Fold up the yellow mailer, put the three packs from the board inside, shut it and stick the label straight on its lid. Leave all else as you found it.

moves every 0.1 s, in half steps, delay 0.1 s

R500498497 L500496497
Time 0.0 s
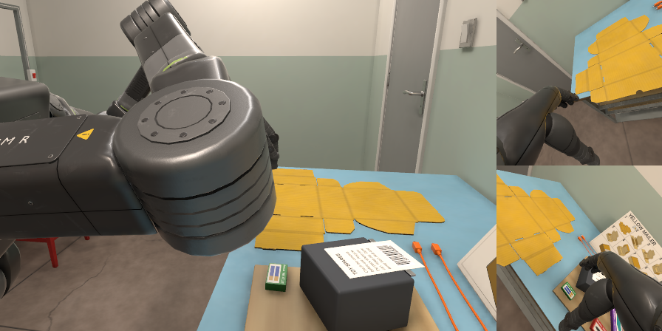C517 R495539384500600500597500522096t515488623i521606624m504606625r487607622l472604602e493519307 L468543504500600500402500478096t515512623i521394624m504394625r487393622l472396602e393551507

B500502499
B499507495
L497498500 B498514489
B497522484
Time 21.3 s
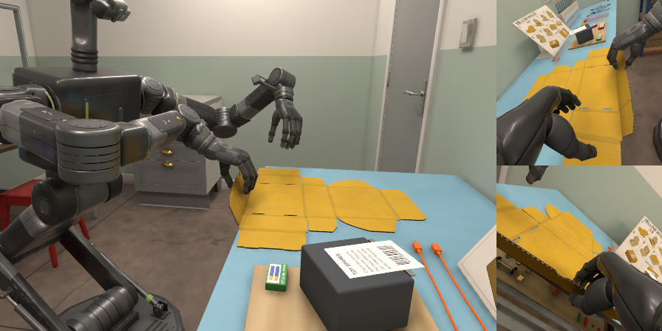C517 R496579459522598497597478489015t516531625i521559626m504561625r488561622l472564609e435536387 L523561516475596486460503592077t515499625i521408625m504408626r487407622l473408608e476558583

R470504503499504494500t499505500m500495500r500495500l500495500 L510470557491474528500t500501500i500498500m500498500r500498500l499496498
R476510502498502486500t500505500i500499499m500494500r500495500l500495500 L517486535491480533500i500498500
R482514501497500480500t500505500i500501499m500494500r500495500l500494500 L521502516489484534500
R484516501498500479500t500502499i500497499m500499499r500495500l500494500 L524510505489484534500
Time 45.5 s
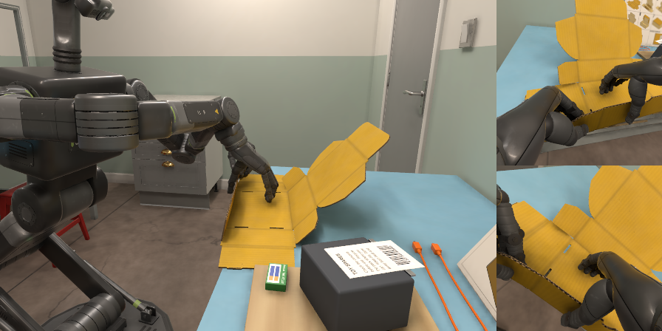C517 R502583463483598506598517505085t515497624i521596625m504596625r488597622l472598606e442525392 L494578491489574434401490505000t515463625i521448626m504449626r487449622l472447609e438583580

Lt501486495i499509497m500503498
R497498498 Lt502481493i499511496m500504498
R497494498t500502500 L497498500t501483493r501503498
R497492498 L500498507498502499500t501482493i499512495m501504498
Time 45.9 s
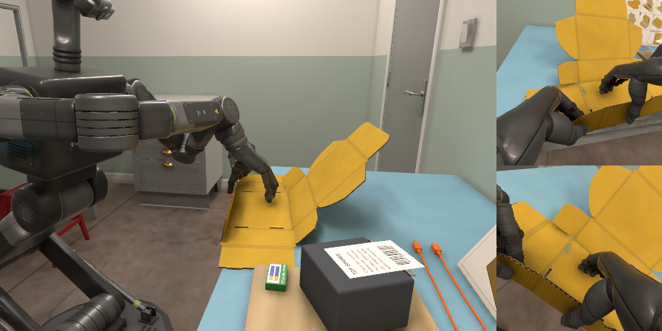C517 R501583463483598506598517505085t515497624i521596625m504597625r488597622l472598606e442525392 L494579491489574434401490505000t516463624i521449626m504450625r487452622l473451610e438583580

L504496518500502497500
Rt499501501 L507496528501504496500
Rm500501500 L509496532499504494500
Rt499500501 L509498534499504494500
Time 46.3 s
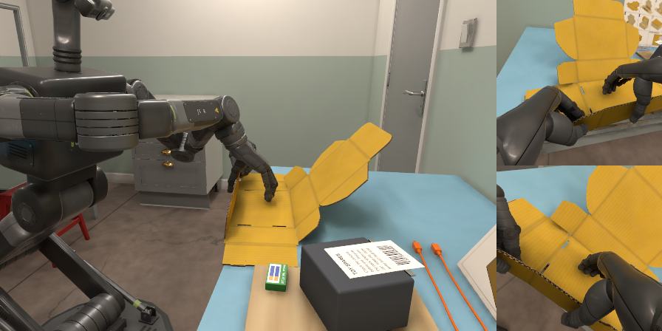C517 R501583463482598506598517505083t515498624i521596625m504595626r488597622l472598606e442525392 L495578494489574434401491507000t516463624i522450626m504450625r488452622l473451609e436582583

L511498538499504494500
L511498538500506493500
Rt500500499 L510498537500506493500
L508496536499504494500
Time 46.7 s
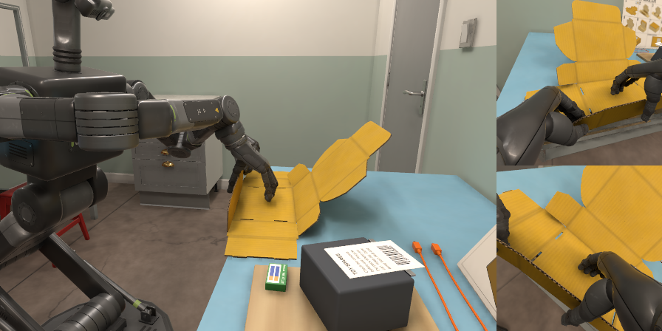C517 R501583463482598506598518505083t514498625i521596625m504596626r488597622l472598606e442525392 L497578500490574434401495509000t516463624i522450626m504450625r488452622l473451609e431579588

Rt500499499 L508496533499504494500
L507496528499504494500
R498500499 L506498522
R498504499 L503496512
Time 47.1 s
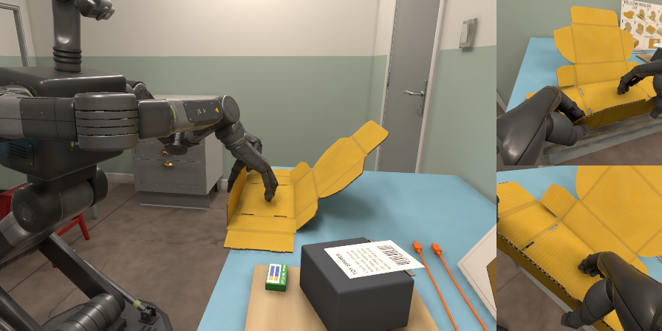C517 R501583463482598506598518505084t515497624i521596625m504596626r488597622l472598606e442525392 L499578507491574434401499513000t516463624i522450626m504450625r488452622l473451609e427578591

R498508499
R497510500
R496514499
R496516499
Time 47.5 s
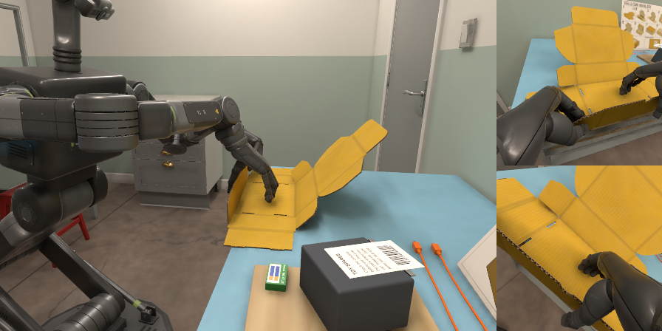C517 R502583463483598506598517505084t515497624i521596625m504596625r488597622l472598606e442525392 L500578510491574434401500514000t516463624i522450626m504450625r488452622l473451609e426577592

R496516499t501501501
R496516499t501502501m500502501 Lt502481493
Rm500503501
hold
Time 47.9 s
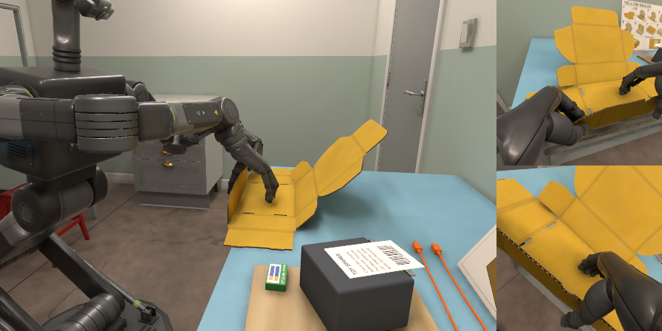C517 R502584463484599506599516505085t515496624i521596625m504594625r488597622l472598606e442526392 L500578510491574434401500513000t516463624i522449626m504450625r488452622l473451609e426577591

Rm500504501
Rt501503500
Rm500505501 L498498499
hold
hold
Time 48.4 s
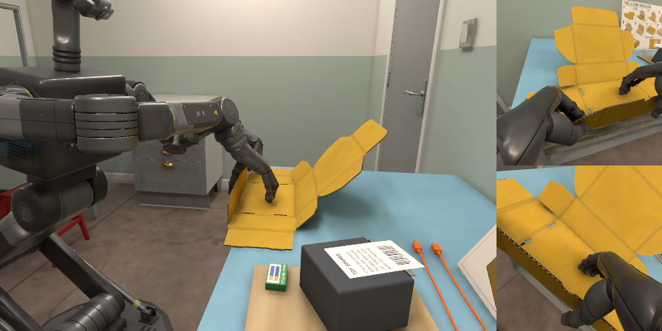C517 R502584463484599506599515505082t515498624i521596625m504594625r488597622l472598606e442526392 L500578510491574433401500513000t516463624i522449626m504450625r488452622l473451609e426577591

Rm500506502
Rt500501501 Lt501489496i498507497m500502499r500501499
R494518498m501507502 Lt500498500i500501500m500501500r500501500
Rm501507501 Lt500501500i500499500m500499500r500499500l500499500
Rt500501500m501507501 Lt500501500i501499500m500498500r500498500l500498500
R497520498m501508501 L502492511t500499500i500501500m500500499r500499500l500499500
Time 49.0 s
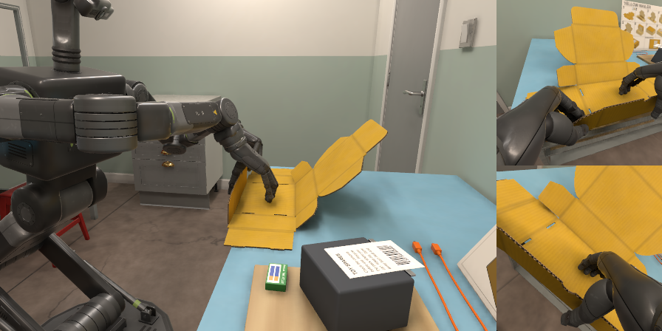C517 R502584463485599506599515505083t515498625i521596625m504595625r488597622l472598606e442526392 L500578510491574433401500513000t516464625i522448626m504450625r487452622l473451609e426577591

L507472545t500499500i501497501m500499500r500499500l500499500
L519460572499506502500t500502499i500496499m500497500r500497500l500497500
Rt499500500m501509501 L548464573493518502500t500509499i501487498m500489500r500489500l499485501
L576474562485528504500t500503500i499493500m500495501r500492500l500491500
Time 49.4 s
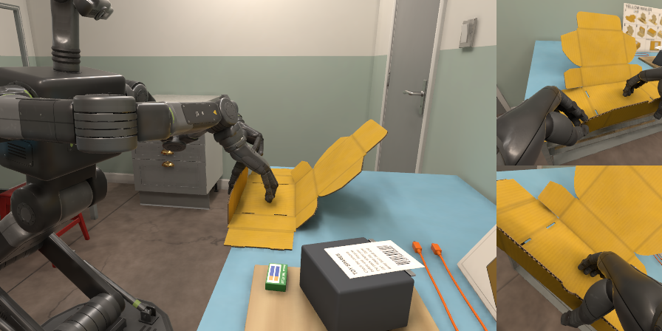C517 R502584463485599506599515505083t515498625i521596625m504595625r488597622l472598606e442526392 L501575515491574433401500514003t516465625i523447627m504448625r488450622l473450609e425574594

L593480552482532504500t500505500i499492500m500492500r500491500l500490500e579478481
Rm501509501 L597486540482532504500t500508500i499492500m500490500r500491500l501493499e595484463
L599500511485528504500t499514500i499487500m500486500r500485500l500487500
Rm501510500 L600516487488524503500t499517500i499484500m500484500r500483500l500487500
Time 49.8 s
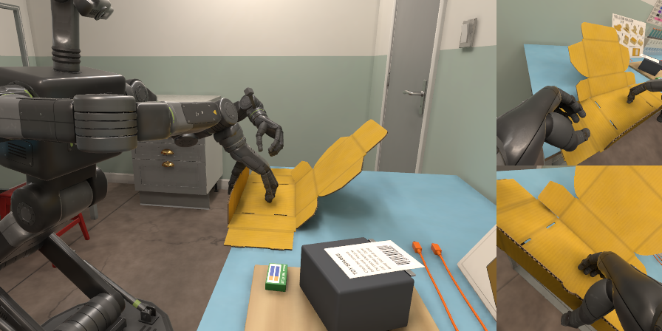C517 R502584463485599505599514504083t515497624i521596625m504595625r488597622l472598606e442526392 L517569528474566429406500535022t516473624i522436625m504437625r488437622l473435610e439569591

Rm501511500 L604524470489522504500t500515500i500485500m500484500r500487500l500485500
L596522462492518504500t500508500r500489500
L576518452495514504500t500502500i500496500l500494500
Rm501512501 L552516444499508502500t500495500i500504500m500503500r500501500l500500499
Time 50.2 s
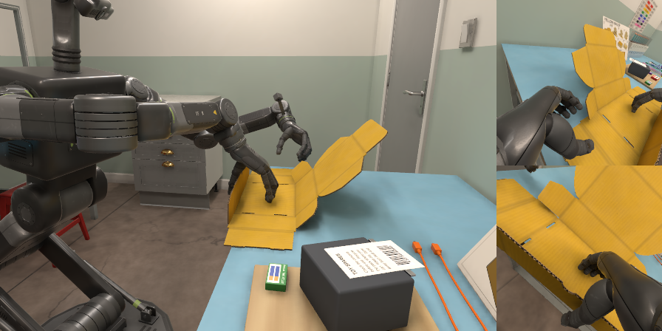C517 R502584463485599505599515504083t515497624i521596625m504595625r488597622l472598606e442526392 L534573525461559429412500548057t515490624i521418626m504419625r487421622l473419610e461566575

L529516434500504500500
Rm500513501 L504512441t500494500i500503500r500504500l500502500
L476508462t500495500i500505500m500505500r500505500l500506500
Rm500514500 L454502485t500492500i500509500m500509500r500509500l500510500
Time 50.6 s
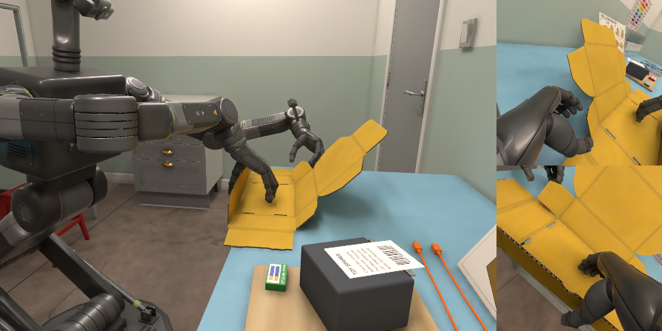C517 R502584463485599505599515504083t515497624i521596625m504595625r488597622l472598606e442526392 L543576512456557431416500554051t515486625i521420626m504420625r488420622l473418609e469565564

L442500494500498500500t500489500i500512500m500512500r500511500l500511500
L438500489500496500500t500494499i500504499m500501500r500505500l500504500
Rt501500500m501515500 L438502479500490500500t502480495i499510497m500504499r500504500l500503500
L440502470498486499500t503469489i499517495m500508498
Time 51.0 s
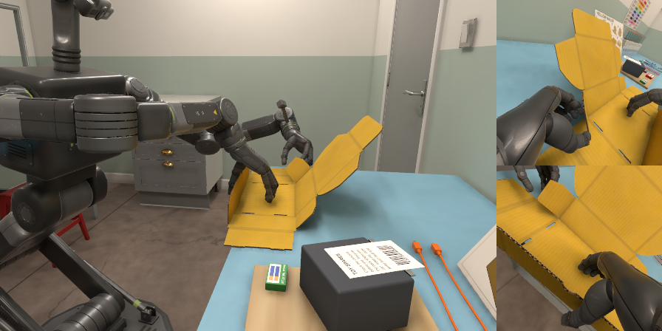C517 R502584463485599505599515504083t515497624i521596625m504595625r488597622l472598606e442526392 L533577510457558430415500552031t515476624i521430625m504430625r488430622l472429609e460572570

L444500461498480496500t504467486i500520494m500511497
Rt500501500m501515500 L452500454498476493500t502481492i500513497m500509498
Rm501515500 L457502448496472489500t498522508i500491503m500496502
Rm501516500 L466502445492470487500i500491503m500494503
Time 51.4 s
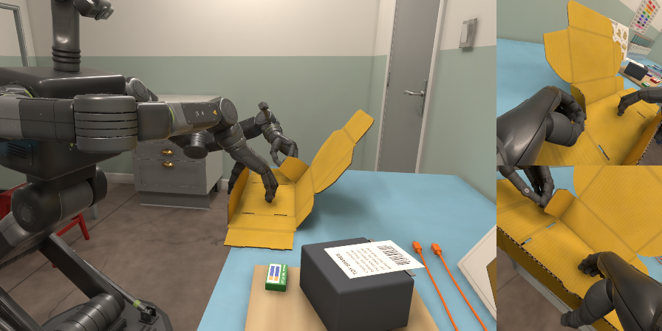C517 R502584463485599505599515504084t515497624i521596625m504595625r488597622l472598606e442526392 L522577503469558425409503541000t517449616i521442623m504439622r488432622l472430609e448578577

L481504441494468485500
L499504442496468485500i500495501
L510504443498468483500
L517500448498466483500t500501500
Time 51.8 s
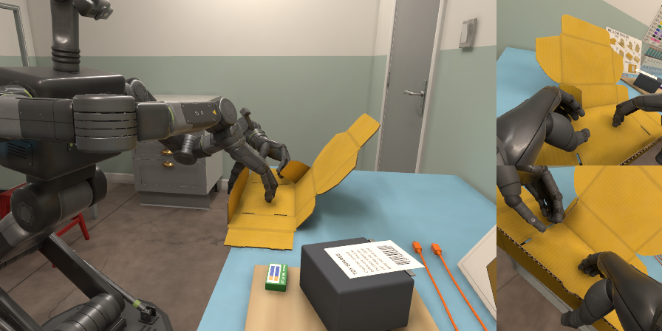C517 R501584463485599505599515504084t515497624i521596625m504596625r488597622l472598606e442526392 L519578492492557419403514520024t515472624i521434625m504433625r488432622l472430609e439585577

Rm501516500 L523500452498466483500
Rt499500500 L511496471502476484500t500503500i500498500m500497500r500498500l500498500
L477492508513498490500i500499500
L449482542524518495500t500504500i500497500m500494500r500496500l500496500
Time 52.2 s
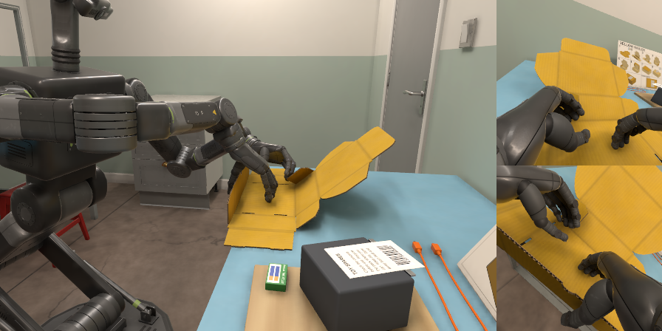C517 R501584463485599505599514504084t515497624i521596625m504596625r488597622l472598606e442526392 L522577483515556418403525499026t515473624i521432625m504433625r488432622l472430609e437594566

L444466555528526499500t500504500i500497500m499494500r500496500l500496500
L452450554533526499500t500504500i500496500r500496500l500496500
L462436551536524499500t500506500i500495500m500496500r500495500l500495500
L469430549536524499500t500504500
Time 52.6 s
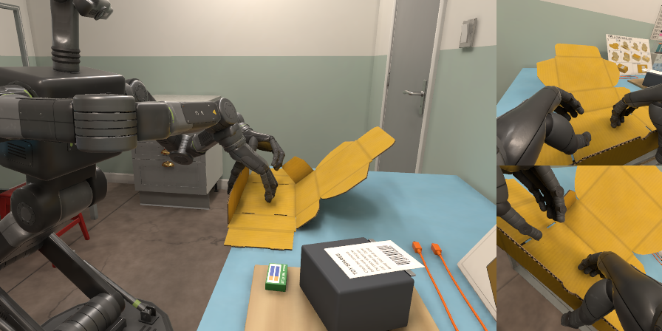C517 R501584463485599505599514504084t515497624i521596625m504596625r488597622l472598606e442526392 L512572493507569428405526517036t515478624i521428625m504426625r487427622l472425609e437582582

L471436549537522497500t500507500i500494500m500494500r500494500l500494500
L475452544537520497500t500503500i500497500m500497500r500497500l500497500
Rm501517500 L480482537538516496500t500507500i500493500m500493500r500493500l501496500
L483508532541512495500t500503500i500497500m500498500r500497500l500497500
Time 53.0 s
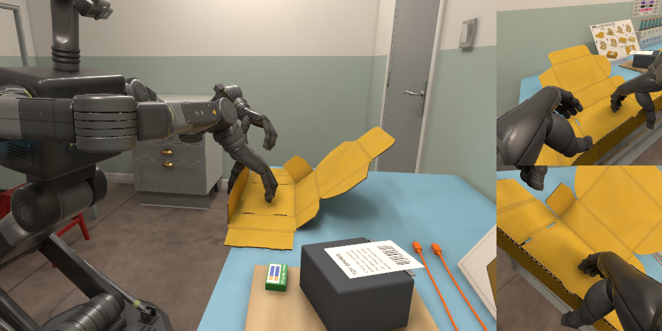C517 R501584463485599505599514504084t515497624i521596625m504596625r488597622l472598606e442526392 L506560504499585447409522536048t515485624i521422625m504421625r487421622l472419609e443564593

L486520529541510495500t500508500i500493500m500493500r500493500l500492500
Rm502517499 L488516526534508495500t500508500i500492500m500493500r500492500l500492499
Rt500500501 L495510514520504497500
L499504504i500497500
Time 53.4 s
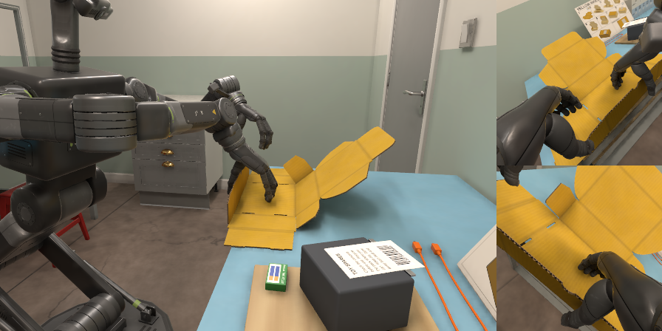C517 R501584463486599505599514504084t515497624i521596625m504596626r488597622l472598606e442526392 L502563511500596471413514547064t515492624i521414626m504414625r487413622l472410609e444555597

hold
Rt501502500m501517498
hold
hold
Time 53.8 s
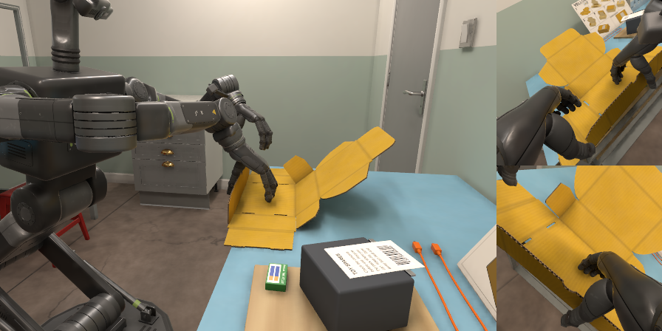C517 R501584463486599505599514504085t514496625i521596625m504596626r488597622l472598606e442526392 L502564512500597474413513548070t515496624i521411626m504411625r487410622l473412609e444554597

L504500498
L506502495
hold
hold
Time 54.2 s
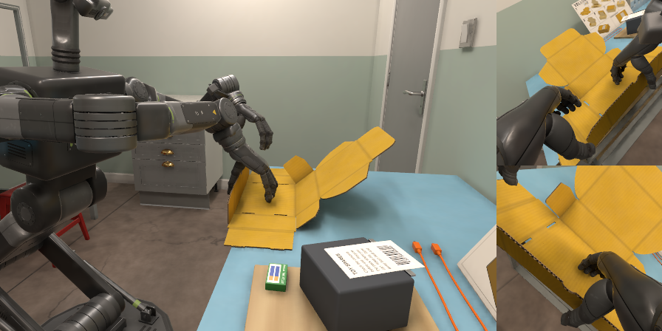C517 R501584463485599505599515504084t515498625i521596625m504597625r488597622l472598606e442526392 L502564512500597474413513548070t515496624i521411626m504411625r487410622l473412609e444554597

hold
L502522497496500489500
L501542496490500480500
L498554493486500475500
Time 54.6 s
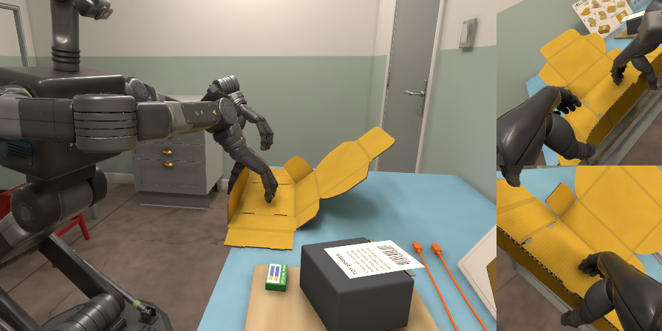C517 R501584463485599505599515504084t515498625i521596625m504597625r488597622l472598606e442526392 L503565511502596473414516548070t515496624i521411626m504411625r487410622l473412609e443555597

Rt500500499 L503548492486500475500
L524532488486500475500
L545514483488500476500
R500520497t499500500 L556504475488500479500
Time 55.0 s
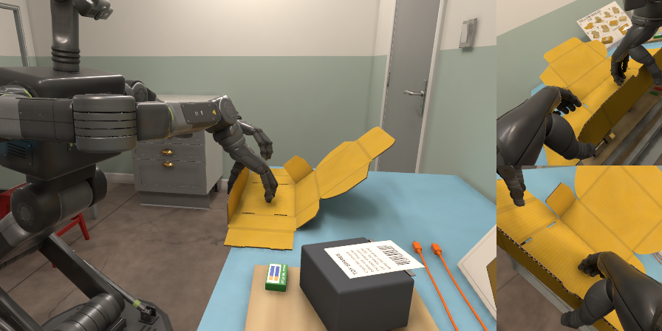C517 R501584463485599505599515504084t516498624i521596625m504597625r488597622l472598606e442526392 L504574510518591464418535546070t515496624i521411626m504411625r487410622l473412609e432564598

L555502466490500480500
Rm501513500 L548500456492500487500
Rm501512500 L538498446496500492500t501498500
Rm501511500 L525498439498500496500
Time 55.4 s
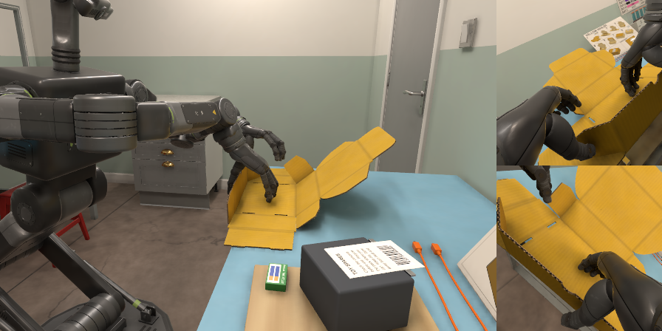C517 R501584464486599505599514504086t515497624i521596625m504600625r488597622l472598606e442526392 L515574504530586458423548543071t514497624i521411626m504411625r487410622l473412609e436572591

Rt500501501 L513498435
Rm501510500 L499498437
L485500439498498499500t502498500
Rm501509501 L469502447t502497501
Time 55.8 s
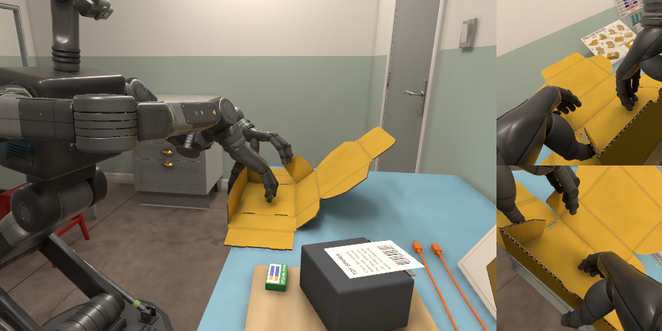C517 R501584464486599505599514504086t515497624i521596625m504600625r488597622l472598606e442526392 L518574492531585457424549543071t514497624i521411626m504411625r487410622l473412609e443579580

Rm501508501 L463502455
L490494477
Rm501507500 L520482497t502501500
L529464511
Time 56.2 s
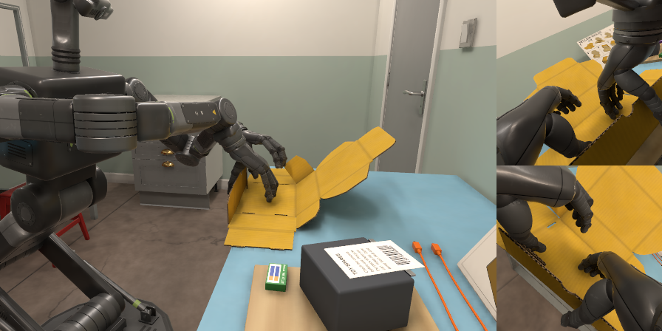C517 R501584463486599505599514504086t515497624i521596625m504599625r488597622l472598606e442526392 L513574484532584456424550542067t514493625i521411626m504411625r487410622l473412609e444584574

Rm501506501 L520448513t501502499
L509436512
Rm500506501 L501434508t500502500
Rm500506501 L499456504t499501500
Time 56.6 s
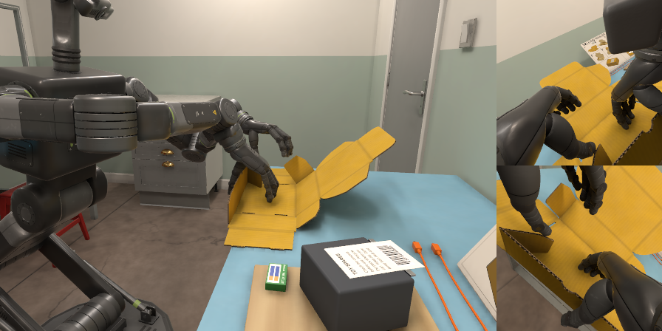C517 R502584463486599505599514504085t515497625i521596625m504598625r488597622l472598606e442526392 L517564486532584456424550542069t516495624i521411626m504411625r487410622l473412609e450579574

Rm500505501 L500480500
hold
hold
Rm500504502
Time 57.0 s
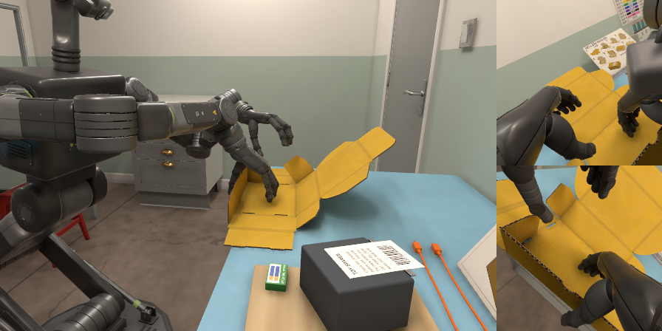C517 R502584463486599505599514505085t515497625i521596625m504598625r488597622l472598606e442526392 L517559487532584457424550542070t516496624i521411626m504411625r487410622l473412609e453577574

hold
L500500500
Rm500504501
L498498499
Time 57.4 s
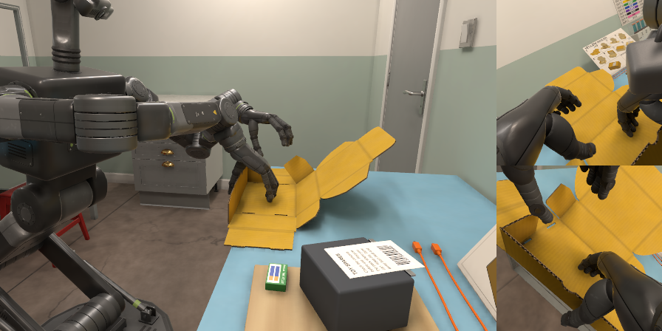C517 R502584463486599505599514505085t515497625i521596625m504598626r488597622l472598606e442526392 L517559487532584457424550542070t515496624i521411626m504411625r487410622l473412609e453577574

Rt500502500m500503501 L498498499
hold
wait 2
Rt501500500 L501496533488502509500t500504500i500496500m500496500r500496500l499493498
Rm501503501 L501492568477502518500t500503500i500497500m500497500r500498500l499495498
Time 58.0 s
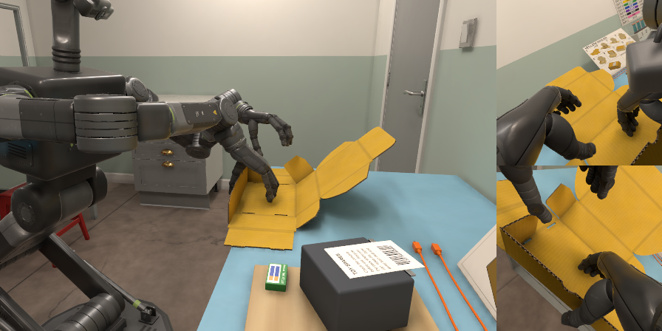C517 R502584464486599505599514505083t515499624i521596625m504597625r488597622l472598606e442526392 L517559487532584457424550542070t515496624i521411626m504411625r487410622l473412609e453577574

Rt500499500m500502501 L502488594470500523500t500507500i500493500m500493500r500494500l499493497
L502486594469500525500t500502500i500498500m500497500r500498500l499496498
L500490587468498519500t500506500i500494500m500493500r500493500l499491496e437498545
L497500580468496513500l500493497e432520524
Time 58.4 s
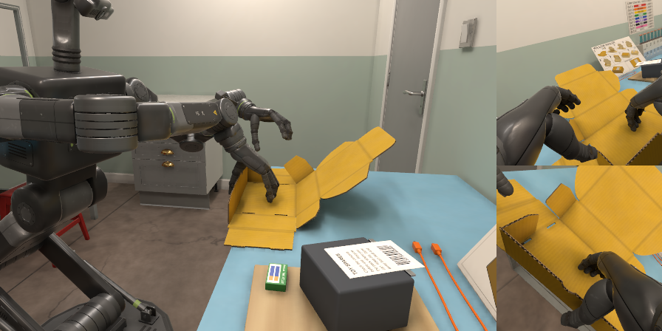C517 R502584464486599505599514505085t515497624i521596625m504597625r488597622l472598606e442526392 L517557502520579442418546534082t515502624i521404626m504405625r487405622l473408608e442573587

L492514571467492508500l499493497e419546505
L487524565467486501500t500503500i500498500m500498500r500498500l499495498
L482532561466482495500t500503500i500497500m500497500r500497500l499496498
Rm500501502 L480534560466482495500
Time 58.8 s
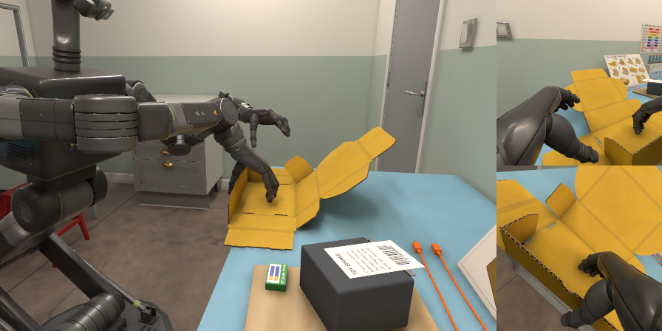C517 R502584463486599506599514505085t515497624i521596625m504597625r488597622l472598606e442526392 L516558517520565426414547519092t515507624i521399626m504400625r487399622l472400605e427580589

L483534560466482495500
L484532558466482495500t500503499i500497499m500497500r500497499l500498499
L484532558466482495500
Rm501500502 L485534556466482495500r500498500
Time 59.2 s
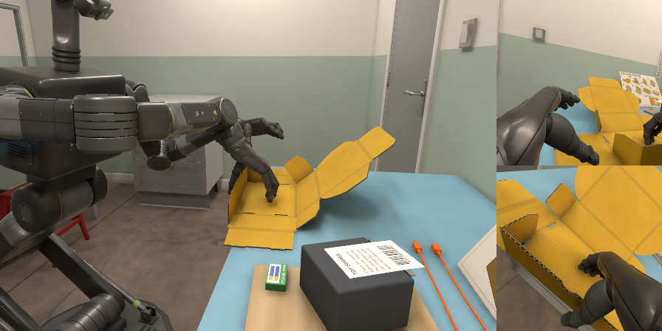C517 R502584463486599506599514505085t515497624i521596625m504598625r488597622l472598606e442526392 L512564529532545416415552495096t515509624i521398626m504397625r487396622l472398603e409592581

L487540550469484495500
Rt500501500 L492544541475486494500
Rm500500501 L495556524484490491500
Rt499501500m500499501 L496564505494494488500
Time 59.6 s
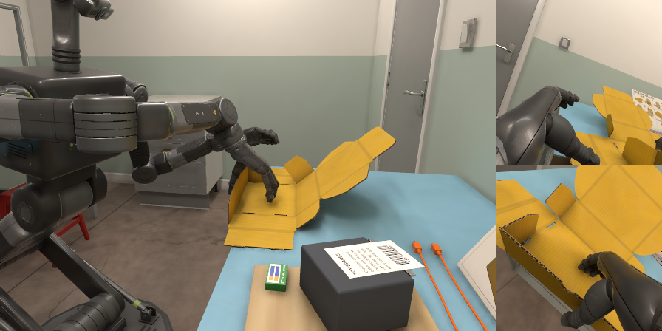C517 R502584463486599505599514505085t515497624i521596625m504597625r488597622l472598606e442526392 L510571540543525413419553474096t515512623i521396625m504395625r487394622l472397603e398601567

L498570496497494488500
L499564494498494489500e492514454
L515542494e506506485
L530518493e525502504
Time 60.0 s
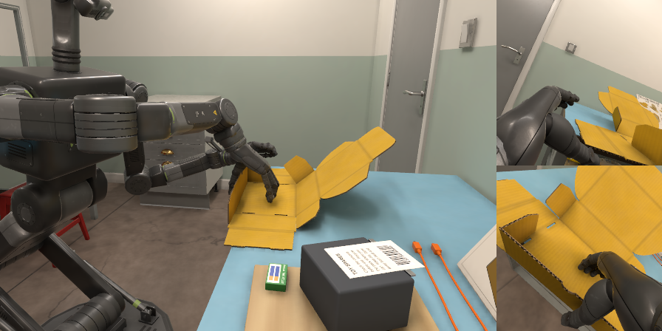C517 R502584463486599505599514505084t515497624i521596625m504597625r488597622l472598606e442526392 L510584541549517415425558469096t515512623i521396625m504395625r487394622l472397603e396606553

L542502491501500498500e539502504
Rm500498502 L542498491
L528496493
Rt500501500
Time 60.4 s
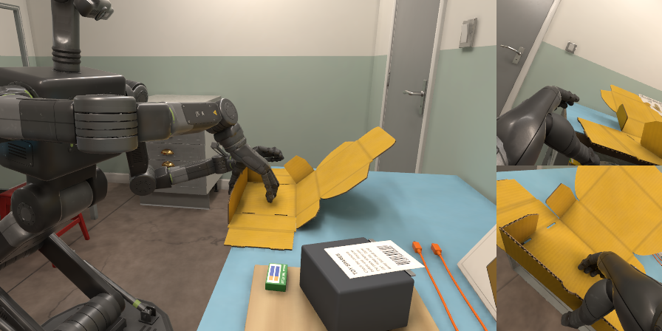C517 R502584463486599505599514505084t515497624i521596625m504597625r488597622l472598606e442526392 L517586539550517415426559468096t515512623i521396625m504395625r487394622l472397603e402606554

L501500498
hold
hold
L509472494500504510500
Rt501500500 L518446489501506518500
